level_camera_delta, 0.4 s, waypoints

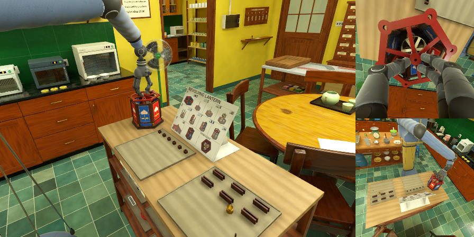R -249 460 1305, -5 100 -3, -70 -6 -71, 19, tips 0 -21 176, 15 23 178, -15 17 177. Base. Camera 679, -2 45 89, 100 5 0

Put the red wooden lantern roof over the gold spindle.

R501512500500500500485t500510496i500486496m500495498 B500500500
